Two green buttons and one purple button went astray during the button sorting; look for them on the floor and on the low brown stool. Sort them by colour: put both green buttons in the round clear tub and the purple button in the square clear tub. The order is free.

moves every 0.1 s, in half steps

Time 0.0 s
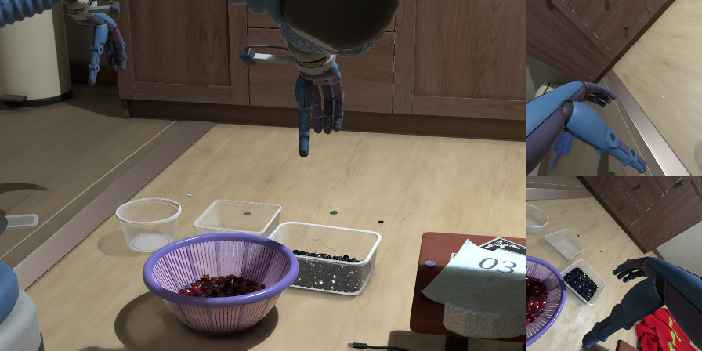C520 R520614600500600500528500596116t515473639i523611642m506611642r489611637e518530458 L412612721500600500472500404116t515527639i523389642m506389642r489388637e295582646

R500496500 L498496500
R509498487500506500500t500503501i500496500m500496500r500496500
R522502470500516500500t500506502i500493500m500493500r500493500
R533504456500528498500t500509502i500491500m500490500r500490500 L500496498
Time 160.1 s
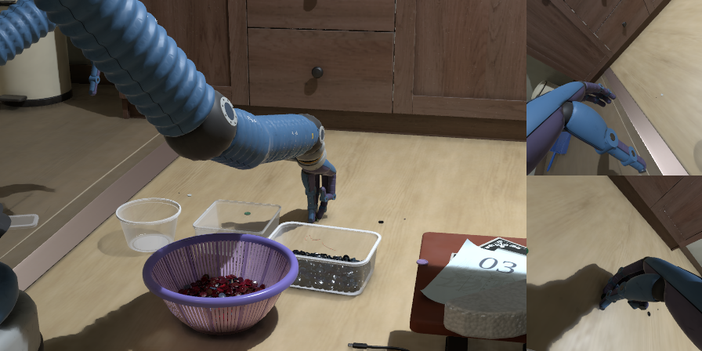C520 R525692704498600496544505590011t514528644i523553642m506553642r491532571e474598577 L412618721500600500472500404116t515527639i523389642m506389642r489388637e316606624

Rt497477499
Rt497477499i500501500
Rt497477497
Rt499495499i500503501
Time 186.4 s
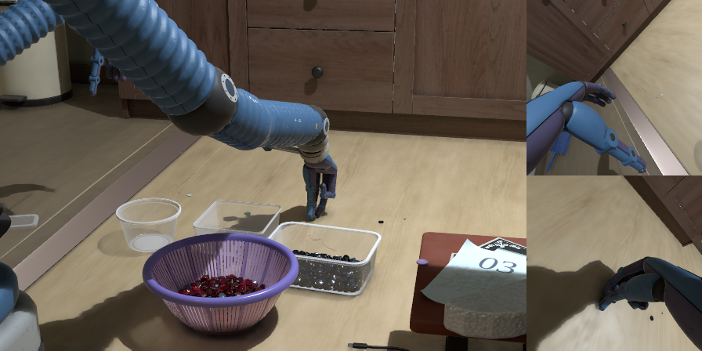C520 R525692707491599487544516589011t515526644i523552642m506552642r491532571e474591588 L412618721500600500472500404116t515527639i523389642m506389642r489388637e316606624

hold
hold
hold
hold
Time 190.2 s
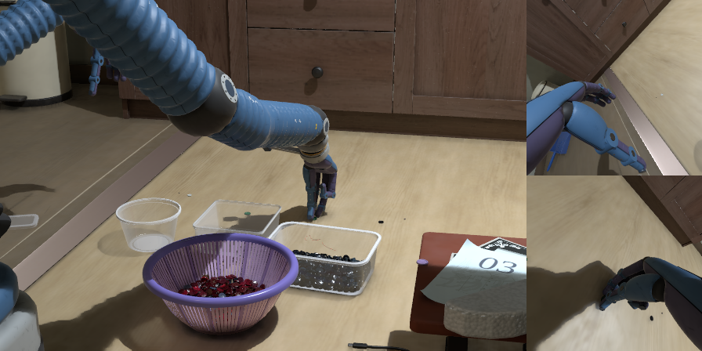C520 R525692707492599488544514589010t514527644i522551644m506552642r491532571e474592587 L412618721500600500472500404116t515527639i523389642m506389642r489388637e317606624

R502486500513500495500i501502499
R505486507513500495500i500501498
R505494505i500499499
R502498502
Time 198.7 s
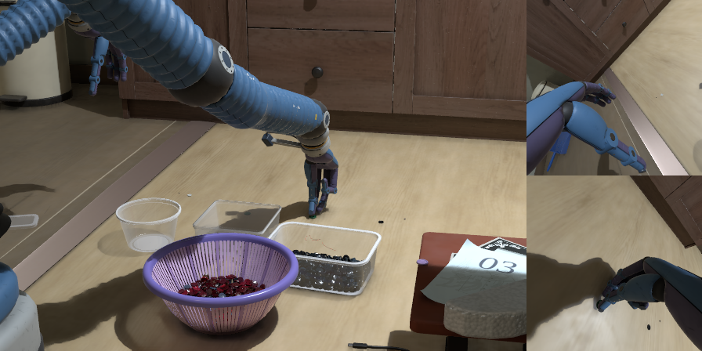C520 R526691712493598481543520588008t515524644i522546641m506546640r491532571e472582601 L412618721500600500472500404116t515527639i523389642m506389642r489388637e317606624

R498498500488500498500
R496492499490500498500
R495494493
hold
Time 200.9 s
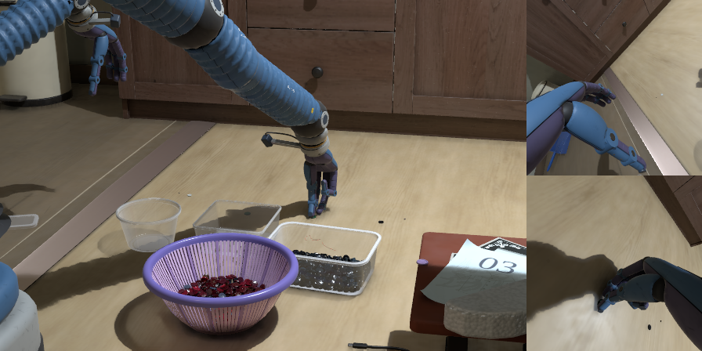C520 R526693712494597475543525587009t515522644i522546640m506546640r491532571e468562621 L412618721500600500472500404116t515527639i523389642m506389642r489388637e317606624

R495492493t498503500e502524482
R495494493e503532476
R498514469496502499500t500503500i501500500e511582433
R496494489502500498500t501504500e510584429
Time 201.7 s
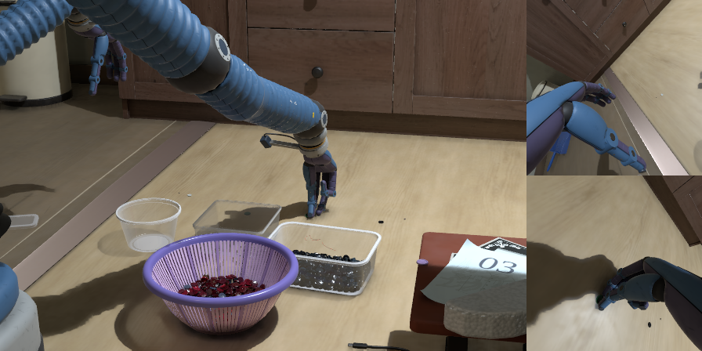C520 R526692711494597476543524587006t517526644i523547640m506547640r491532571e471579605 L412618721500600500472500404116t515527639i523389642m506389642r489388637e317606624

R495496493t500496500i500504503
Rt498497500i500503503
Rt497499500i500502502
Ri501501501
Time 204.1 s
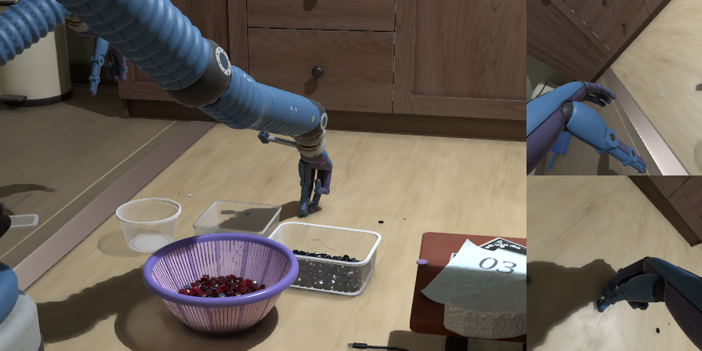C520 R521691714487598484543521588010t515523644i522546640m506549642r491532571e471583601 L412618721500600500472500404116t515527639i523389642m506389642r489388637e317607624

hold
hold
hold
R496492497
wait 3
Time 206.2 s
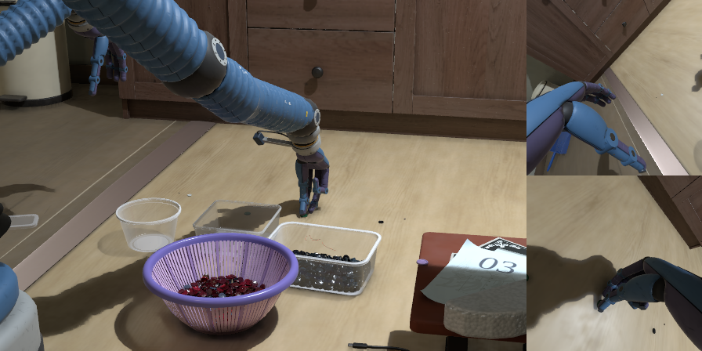C520 R521692715493597478543523587010t515523644i522546640m506549642r491532571e469580605 L412618721500600500472500404116t515527639i523389642m506389642r489388637e317607624

hold
hold
Rt499500500
hold
hold
R497494495
hold
Rt501500500
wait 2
Rt501501500
R498494498
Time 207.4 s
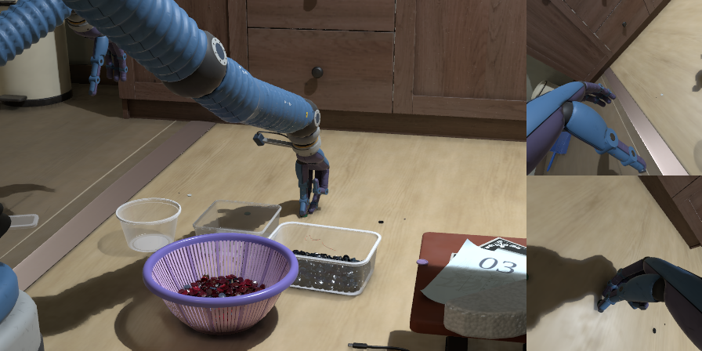C520 R521692714493597478543523587010t515523644i522546640m506549642r491532571e469580605 L412618721500600500472500404116t515527639i523389642m506389642r489388637e317607624

hold
R497494495t500501500
Rt499501500
hold
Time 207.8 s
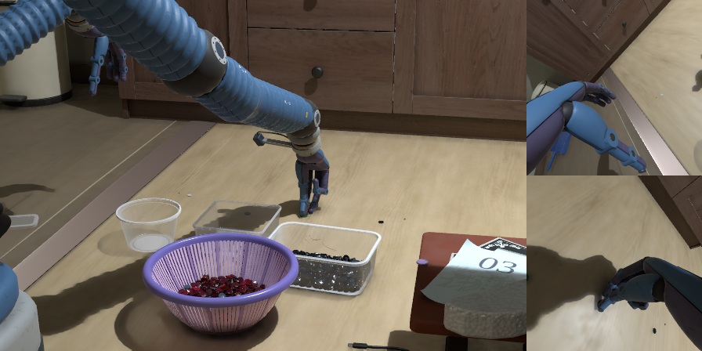C520 R521692714493597478543523587009t515524644i522546640m506549642r491532571e469580606 L412618721500600500472500404116t515527639i523389642m506389642r489388637e317607624

Rt498500500
hold
R497496495500500498500t499499500m500501500
R497496495503500496500t501499500
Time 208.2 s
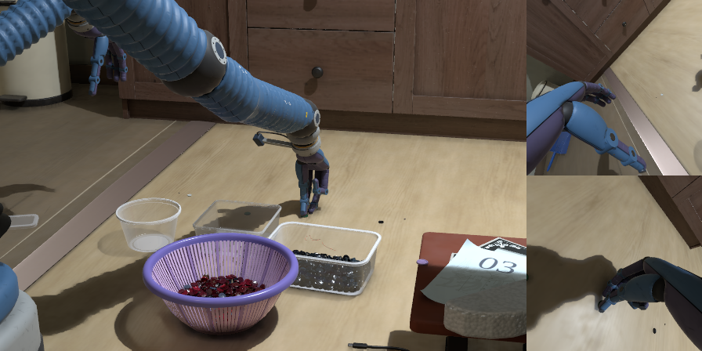C520 R521692714493597478543523587009t513523644i522546640m506549642r491532571e469580606 L412618721500600500472500404116t515527639i523389642m506389642r489388637e317607624

R495496493503500495500t502499500m500502501
R494498491503498495500t503500500m500501501
R492498490503498495500t503500500
R490498488t503501500m500500501
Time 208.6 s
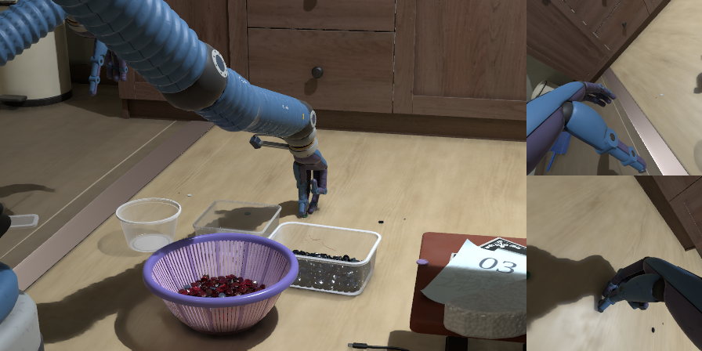C520 R521692714497598480543519588010t516523644i522546640m506550642r491532571e469585600 L412618721500600500472500404116t515527639i523389642m506389642r489388637e317607624

R492498488t502501500m500499501
R492500488t500501500m500498500
R494498491t497500500
Rt494500500m500500499
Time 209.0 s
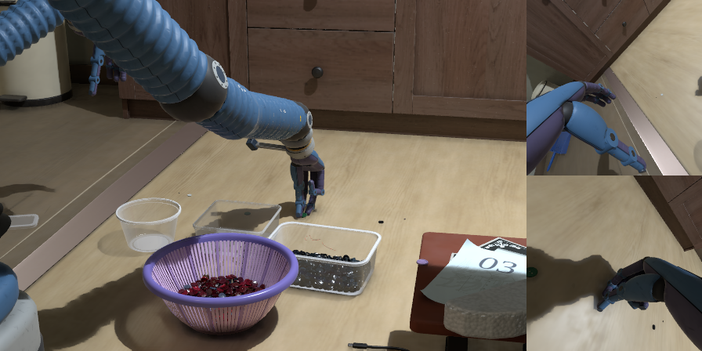C520 R519692712497598480543519588009t516523644i522546640m506548642r491532571e470588596 L412618721500600500472500404116t515527639i523389642m506389642r489388637e317607624

R499498496t494500500m500501499
hold
Rt500502500m500502501
Rt504504500m500493494
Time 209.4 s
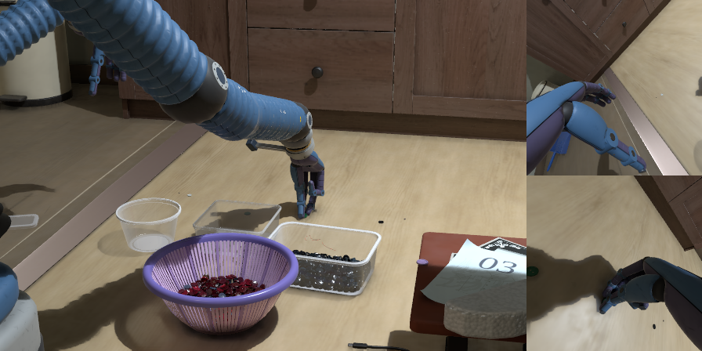C520 R519693712497598480543519588010t511522644i522546640m506549641r491532571e470588596 L412618721500600500472500404116t515527639i523389642m506389642r489388637e317607624

Rt508505500m499490493
Rt510505500i501501501m499488492
Rt508504500m499491494
Rt502502500m500496498
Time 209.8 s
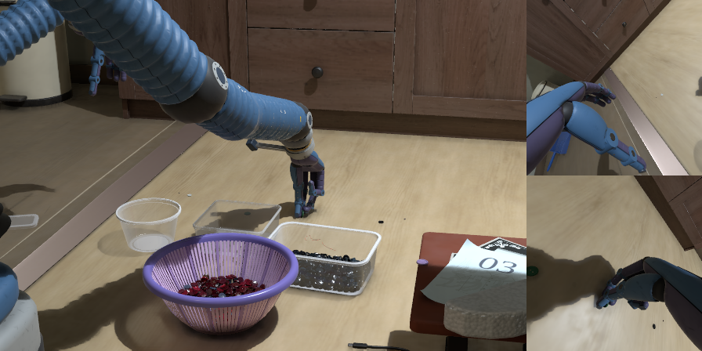C520 R519693712497598480543519588000t522527644i523546640m505536632r491532571e470588596 L412618721500600500472500404116t515527639i523389642m506389642r489388637e317607624

Rt494497500i500501500m501504504
Rt487494500i499501500m501507506
Rt483492499i499502500m501509505
hold
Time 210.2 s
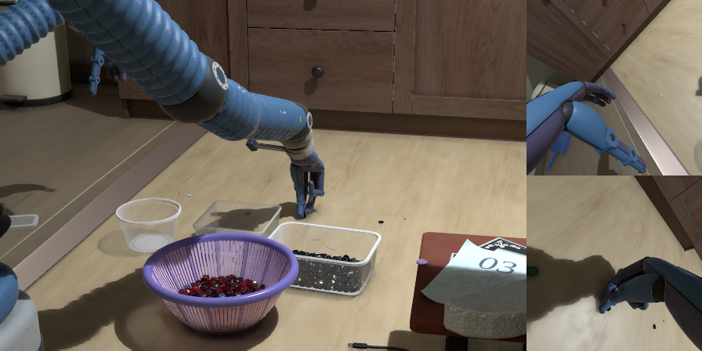C520 R519693712497598480543519588008t509521644i522546640m506543637r491532571e470588596 L412618721500600500472500404116t515527639i523389642m506389642r489388637e317607624

Rt506502500i501501501m500501500
Ri502501502
Ri502501502
hold
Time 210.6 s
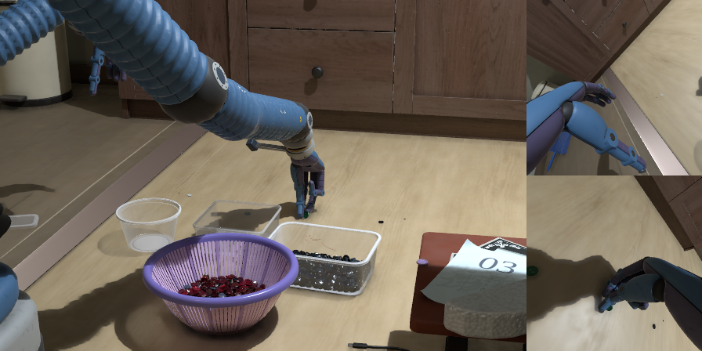C520 R519693712497598480543519588007t514523644i523545640m506544638r491532571e470588596 L412618721500600500472500404116t515527639i523389642m506389642r489388637e317607624

Ri501503502
Ri500504502
Ri499505501
Ri499506501
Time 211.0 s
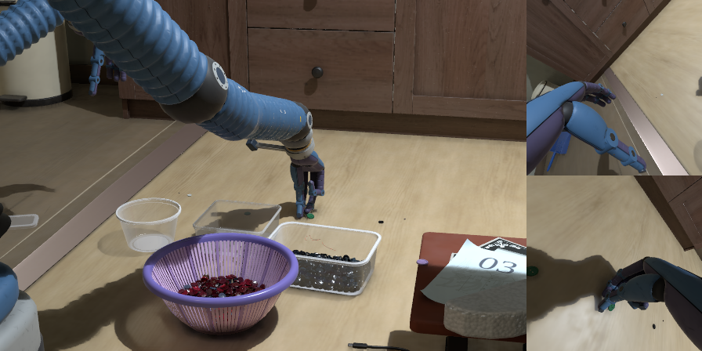C520 R519692712497598480543519588006t515523644i522545641m506544638r491532571e470588596 L412618721500600500472500404116t515527639i523389642m506389642r489388637e317607624

Ri499507501
Ri501506501
Ri502505502
Ri503502502
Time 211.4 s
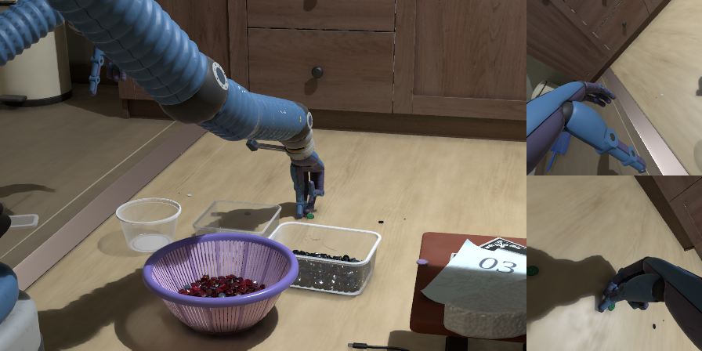C520 R519693712497598480543519588008t515523644i522548640m506544638r491532571e470588596 L412618721500600500472500404116t515527639i523389642m506389642r489388637e317607624

Ri503499502
Ri502496501
Ri500496501
Ri498498501
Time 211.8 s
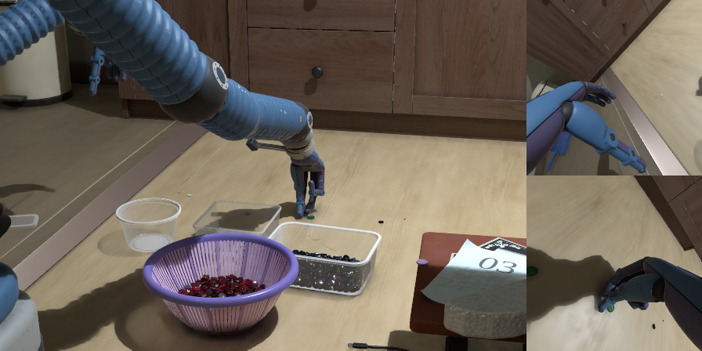C520 R519693712497598480543519588006t515523644i524543641m506544638r491532571e470588596 L412618721500600500472500404116t515527639i523389642m506389642r489388637e317607624

Ri498501500
Ri499505500
R498490498i499508500
R500482498i499508500
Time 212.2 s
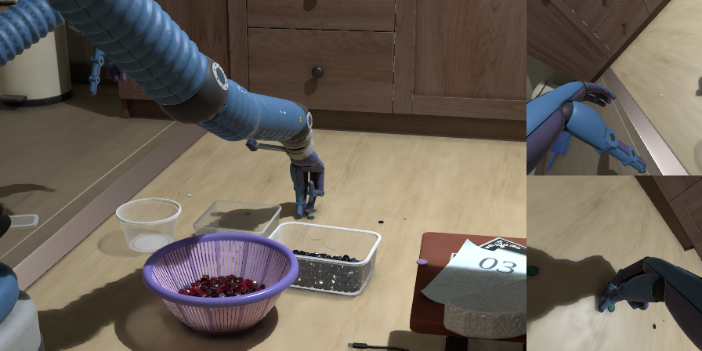C520 R519692712497598480543519588007t515523644i521547640m506544638r491532571e470589595 L412618721500600500472500404116t515527639i523389642m506389642r489388637e317607624

R509480496501502504500i500504500
R524482495502502509500i501498500
R532488494504502511500i501496500
R530496492504502513500i501496500
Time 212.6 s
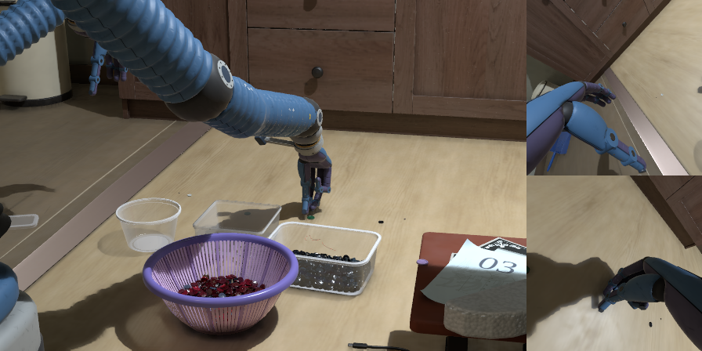C520 R523690711492598482543520588008t515523644i522548640m506544638r491532571e472587595 L412618721500600500472500404116t515527639i523389642m506389642r489388637e317607624

R518500493502502509500
R507498497
hold
R498494498500500500500
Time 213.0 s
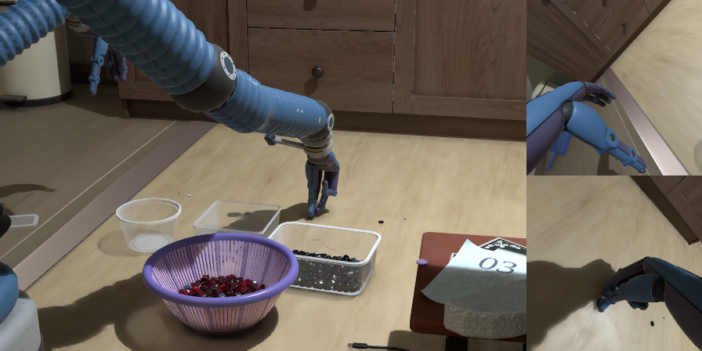C520 R526691711488598483543521588007t515523644i523546640m506544638r491532571e473584598 L412618721500600500472500404116t515527639i523389642m506389642r489388637e317607624

hold
hold
R498494498m500502502
hold
Rm500502502
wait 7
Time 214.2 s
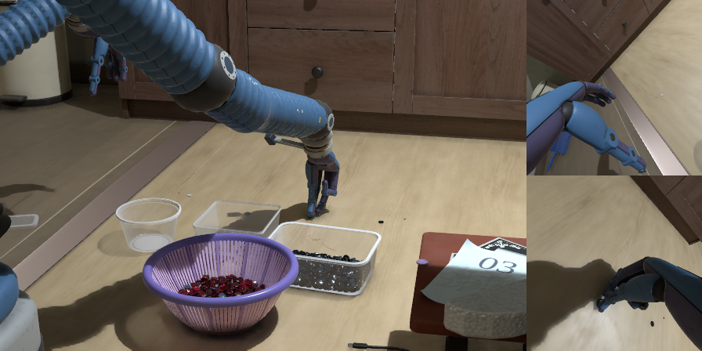C520 R525691711488598483543521588008t515523644i523546640m506546640r491532571e473584598 L412618721500600500472500404116t515527639i523389642m506389642r489388637e317607624

R500496500499502504500
R498496502498502508500
R496494501
R497496495500500502500
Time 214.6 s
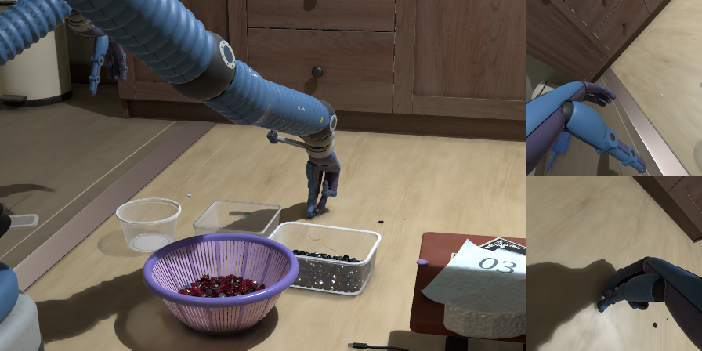C520 R525692711484597482543523587008t515523644i523546640m506546640r491532571e473580602 L412618721500600500472500404116t515527639i523389642m506389642r489388637e317606624

R499498496
hold
R497494495
R497494493500500500500
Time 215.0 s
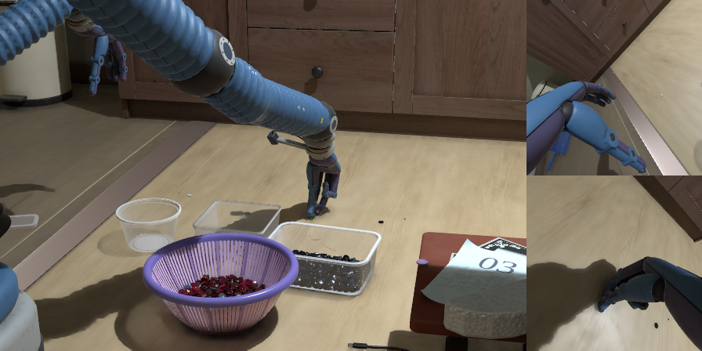C520 R525692711484597482543523587008t515523644i523546640m506546640r491532571e473579604 L412618721500600500472500404116t515527639i523389642m506389642r489388637e317607624

Rt500499500
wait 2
R499494496t500499500
hold
R497494495
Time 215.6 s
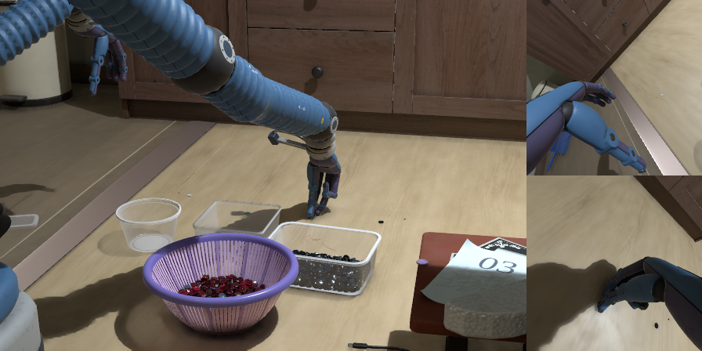C520 R525692711483597482543524587009t515522644i523546640m506546640r491532571e473578605 L412618721500600500472500404116t515527639i523389642m506389642r489388637e317607624

Rt500501500
Rt499502500
Rt499503500
Rt499503500
R497496495t500503500
R497498495t500503500
R497498493
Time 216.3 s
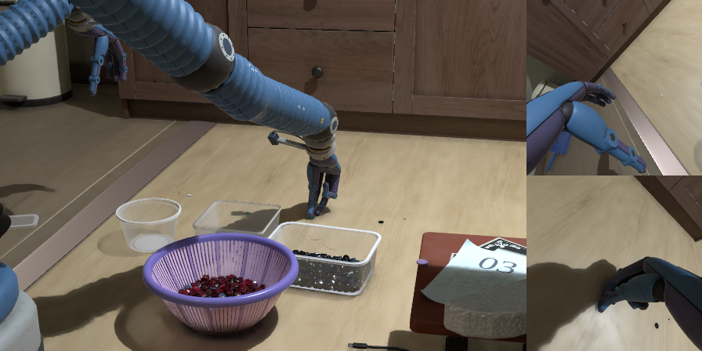C520 R525693711483597482543524587008t515523644i523546640m506546640r491532571e472577606 L412618721500600500472500404116t515527639i523389642m506389642r489388637e317607624

R496500491
R494500489
R493500486
R493500486t500502500m500501500
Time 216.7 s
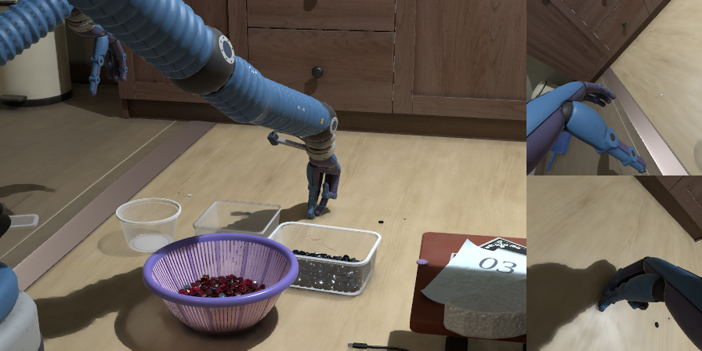C520 R525693711483597482543524587006t515525644i523546640m506546640r491532571e473579604 L412618721500600500472500404116t515527639i523389642m506389642r489388637e317607624

R493502486t501500500
R493502486t501497500
R493502486t501495500m500499500
Rt500494500
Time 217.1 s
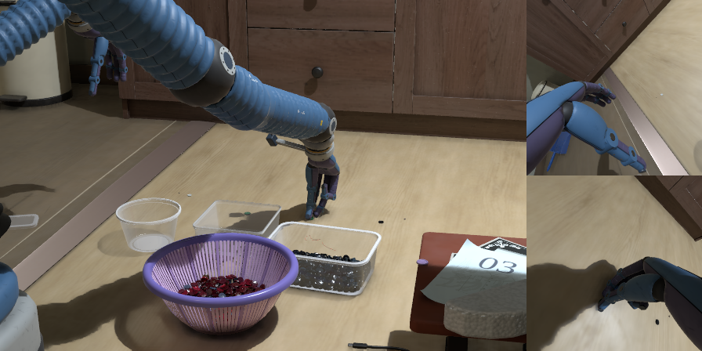C520 R525693709483597482543524587008t516524644i523546640m506547640r491532571e473583600 L412618721500600500472500404116t515527639i523389642m506389642r489388637e317607624

Rt499495500
Rt497498500m500500501
Rt497504500i500501501m500501502
Rt498508500i500502501m500503502
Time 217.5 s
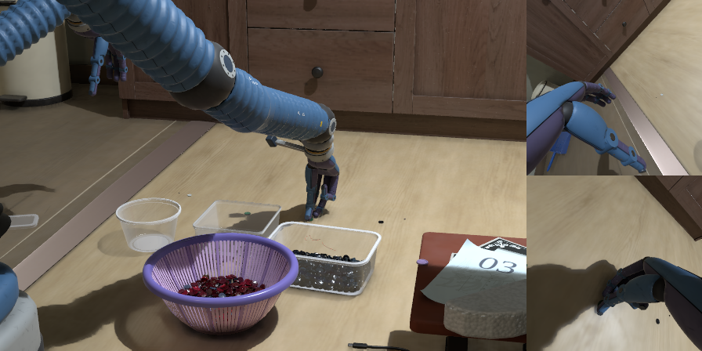C520 R524693709484597482543523587011t513519644i522545640m506545640r491532571e473583599 L412618721500600500472500404116t515527639i523389642m506389642r489388637e317607624

Rt500512500i500503502m501504502
Rt502513500i499504502m501505502
Rt504512500i500504502m501506502
Rt506509500i501503501m500505502
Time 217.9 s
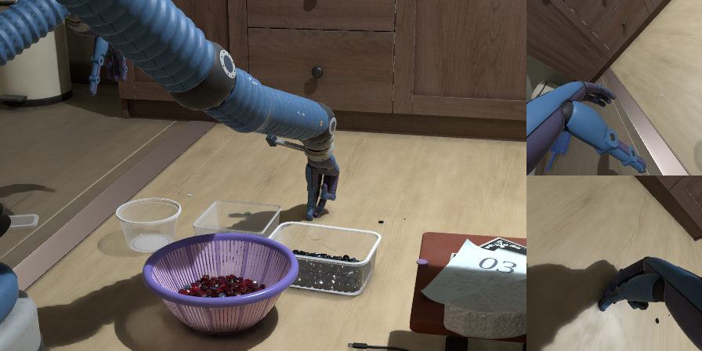C520 R524692709483597482543524587005t514527644i521547641m506547640r491532571e473584599 L412618721500600500472500404116t515527639i523389642m506389642r489388637e317607624

R497502495t506505500i502502500
Rt504499501i502501500m499501501
Rt501493500i502499499m499499501
Rt498488500i501498499m499497500
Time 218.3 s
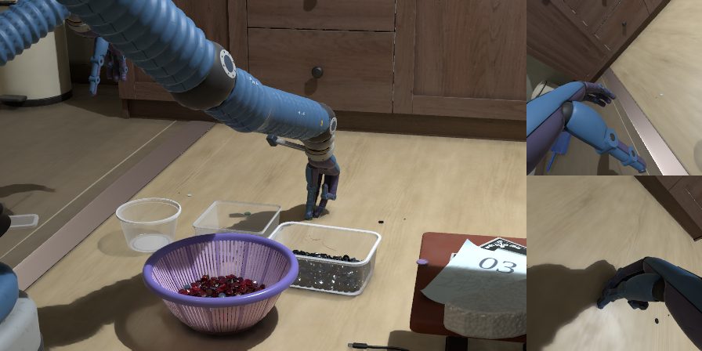C520 R525692709484597482543523587007t519526645i524548641m505548641r491532571e473583599 L412618721500600500472500404116t515527639i523389642m506389642r489388637e317607624

Rt494487500i499498500m499496499
Rt491490499m500497499
Rt492498499i498501501m501500500
R497498495t500506500i498503502m502503501
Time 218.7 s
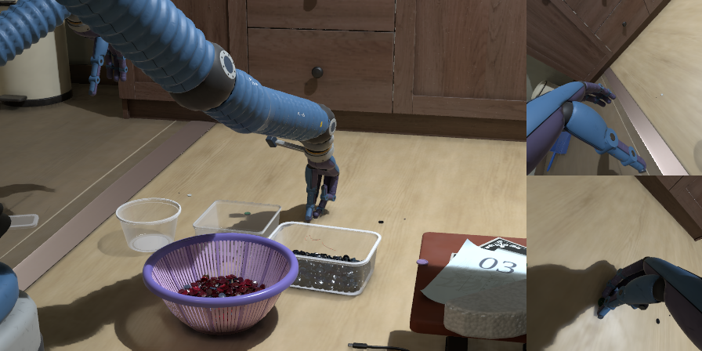C520 R524693709484597482543523587015t510514644i522544639m505543639r491532571e473584599 L412618721500600500472500404116t515527639i523389642m506389642r489388637e317607624

Rt504508500i498505502m503506502
Rt505506500i500507503m503509503
Rt504505500i502508503m502510504
Rt505506500i504508503m499510504
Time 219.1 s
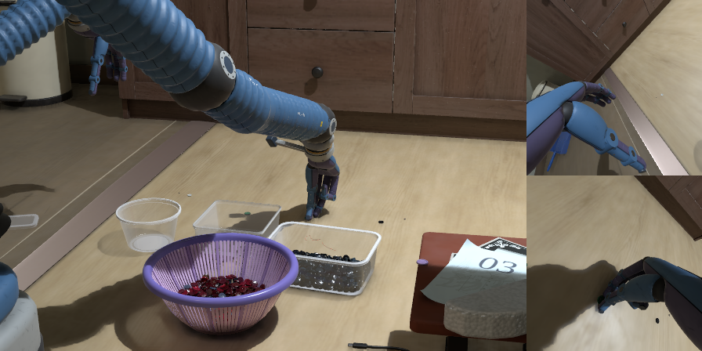C520 R524693709484597482543523587010t514522644i520546640m508547639r491532571e473584598 L412618721500600500472500404116t515527639i523389642m506389642r489388637e317607624

Rt505506500i505507503m498508504
Rt503504500m498505504
Rt499500500i503503502m497501504
Rt496497500i501500501m498497502
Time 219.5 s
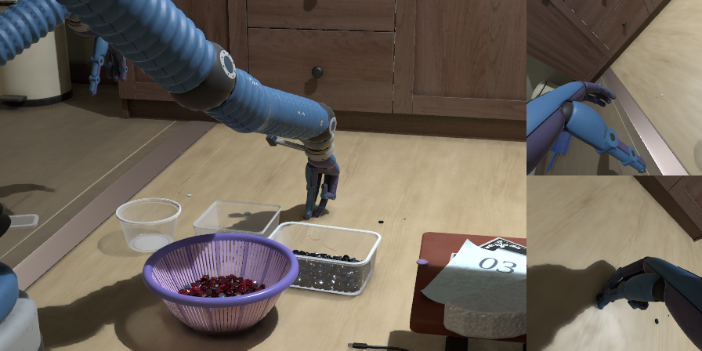C520 R524692709484597482543523587008t518526644i525549641m505549641r491532571e473584598 L412618721500600500472500404116t515527639i523389642m506389642r489388637e317607624

Rt493494500i499498500m499495501
Rt493493499i497496499m502495499
Rt499498500i497495499m502497498
Rt502501500i497497499m502502497
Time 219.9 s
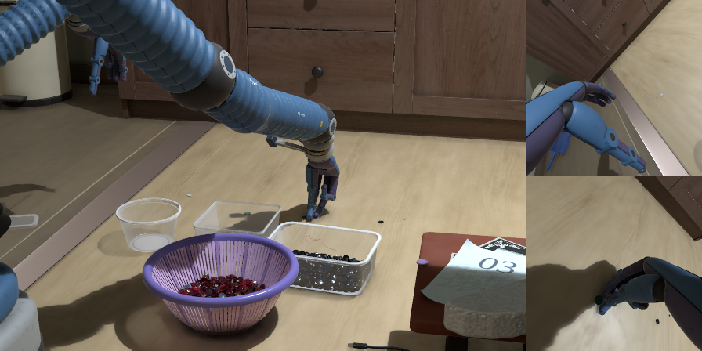C520 R524693709484597482543523587007t511521644i522543640m506542640r491532571e473584599 L412618721500600500472499404116t515527639i523389642m506389642r489388637e317607624

Rt503502500i498501500m502508499
R496492497t504503500i500507501m502509500
R496486497t505504500i502510502m501511503
R496482497t505503500i505510502m499508505
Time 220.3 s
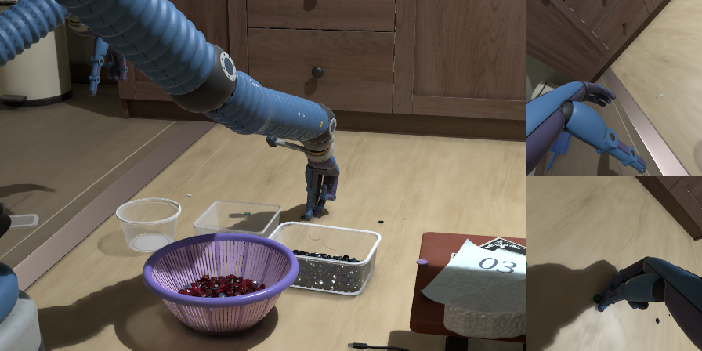C520 R524693709484597482543523587009t515524644i520546640m508549638r491532571e473585598 L412618721500600500472500404116t515527639i523389642m506389642r489388637e317607624

R496482497t500499500i503501501m498499502
R498486498t497498500i500496500m499493500
Rt497498500i498494499
Rm500496499
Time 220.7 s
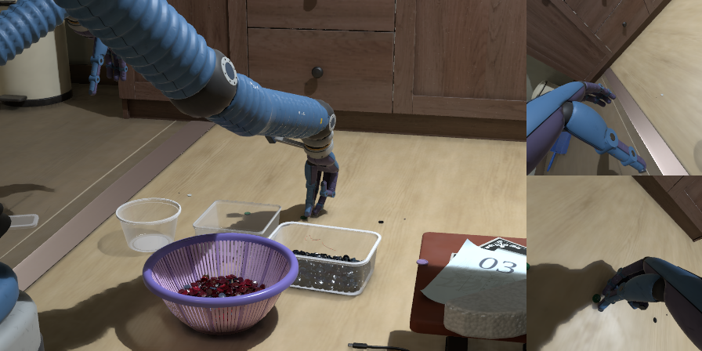C520 R524691709484597482543523587009t515524644i523548641m506548641r491532571e474586596 L412618721500600500472500404116t515527639i523389642m506389642r489388637e317607624

hold
R498494498
R493494503498500498500
R488496508
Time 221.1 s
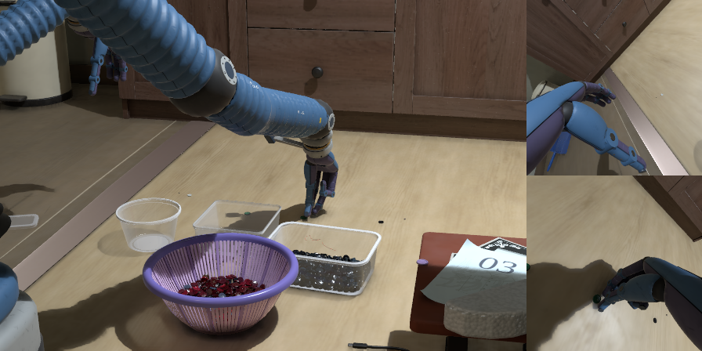C520 R523691709484597481543524587008t515524644i522546640m506547640r491532571e473586596 L412618721500600500472500404116t515527639i523389642m506389642r489388637e317607624

R485496511
R488500508500500498500
R491500502
R496500499
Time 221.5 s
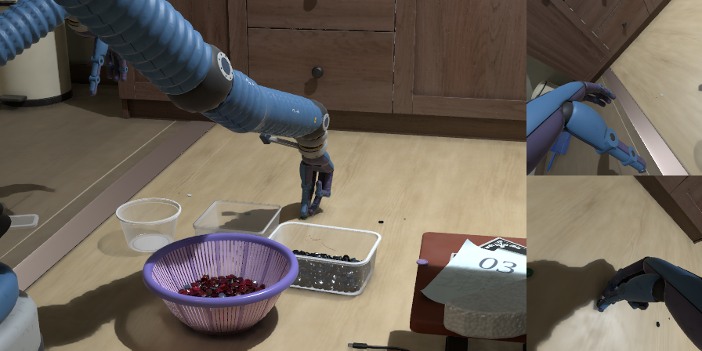C520 R522692711485597481543523587008t515524644i522546640m506547640r491532571e472584599 L412618721500600500472500404116t515527639i523389642m506389642r489388637e317607624

R498498498
R498498498
hold
Rt499499500
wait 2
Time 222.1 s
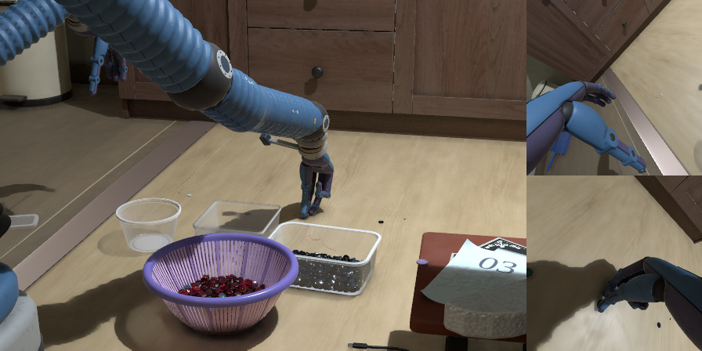C520 R522692711485597481543523587009t515523644i522546640m506547640r491532571e472584600 L412618721500600500472500404116t515527639i523389642m506389642r489388637e317607624

R496494497
R496492497
R496494497t500501500
R498496498t501501500
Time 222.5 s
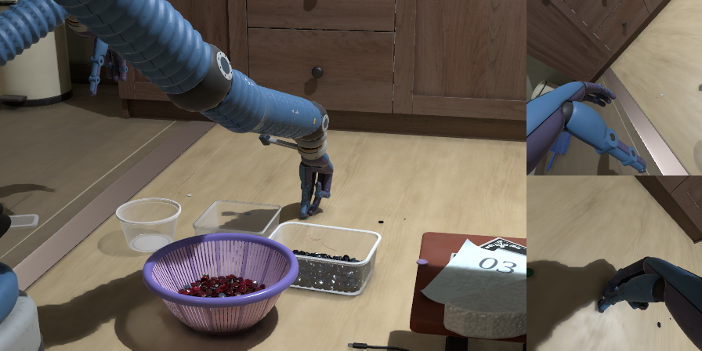C520 R521692711485597481543523587009t514523644i522546640m506547640r491532571e472584599 L412618721500600500472500404116t515527639i523389642m506389642r489388637e317607624

Rt502501500
R496496497t502502500
R497498495
R495496493502500498500
R494496491505500497500t500501500
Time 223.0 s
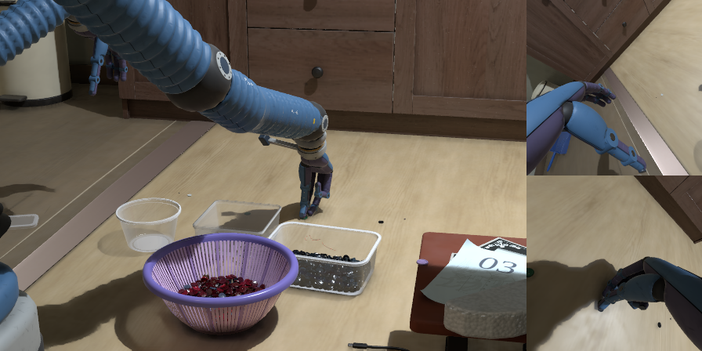C520 R521692711485597482543523587007t516524644i522546640m506547640r491532571e471585598 L412618721500600500472500404116t515527639i523389642m506389642r489388637e317607624

R494498489507500497500t499499500
R494498489507500497500t498497500
R494498489t497496500
R493498493504500499500t497497500
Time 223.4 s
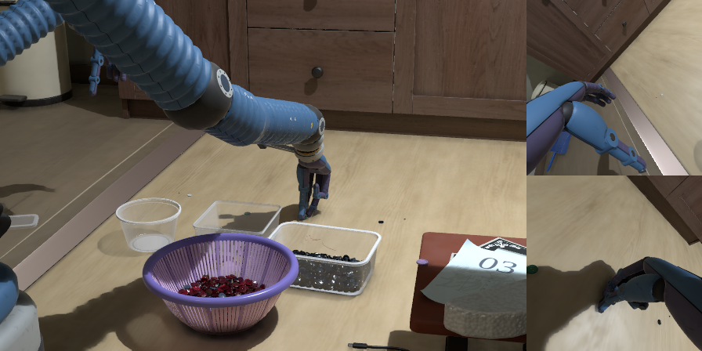C520 R520693709487598485544519588010t514522644i522546640m506547640r491532571e472590592 L412618721500600500472500404116t515527639i523389642m506389642r489388637e317607624

R495496493t499499500
Rt501502500
Rt502502500
Rt502502500i501501501
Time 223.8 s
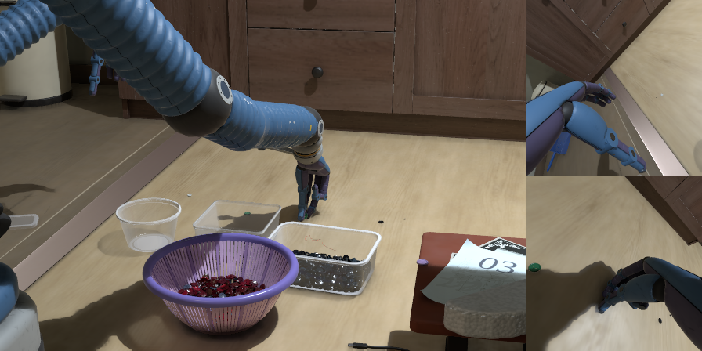C520 R520693709488598487544517588010t513522644i522546640m506547640r491532571e472592589 L412618721500600500472500404116t515527639i523389642m506389642r489388637e317607624

hold
Ri501502501
hold
R500496500
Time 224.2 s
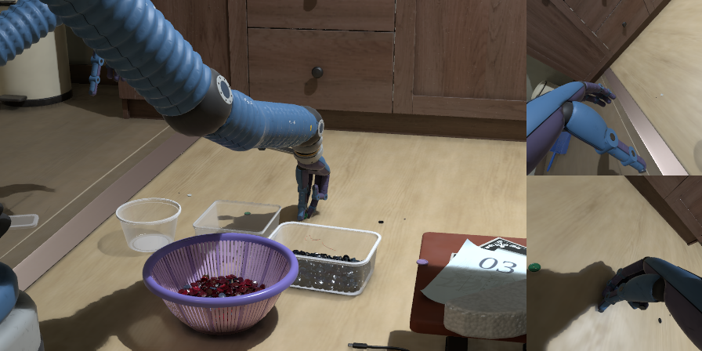C520 R520693709488598487544517588008t515523644i523546640m506547640r491532571e472592589 L412618721500600500472500404116t515527639i523389642m506389642r489388637e317607624

Ri499503500
hold
hold
R500496500i500501501
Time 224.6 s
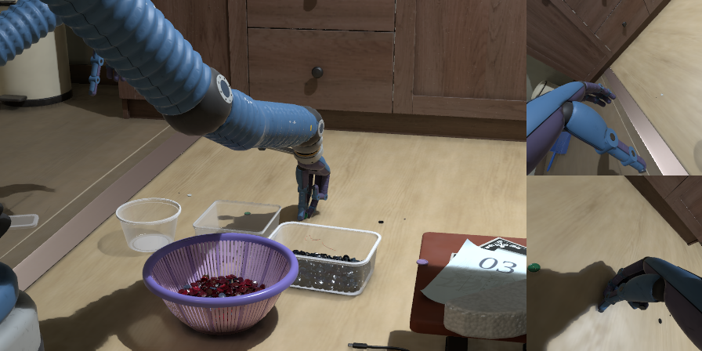C520 R520693709487598487544518588009t515523644i522548640m506547640r491532571e472592590 L412618721500600500472500404116t515527639i523389642m506389642r489388637e317607624

Ri501500501
R498496500498500500500i501499502
R498496500493500503500t500501500i502498502
R498496500493500505500
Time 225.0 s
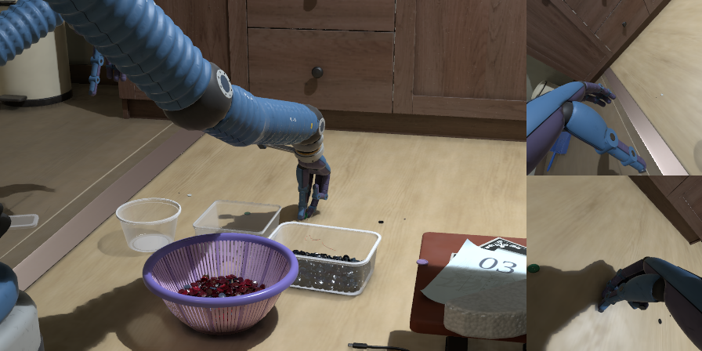C520 R520693709487598485543520588007t515523644i522544641m506546640r491532571e472590592 L412618721500600500472500404116t515527639i523389642m506389642r489388637e317607624

Ri502501501
R498494498502500498500i500504500
Rt500499500i499509500
hold
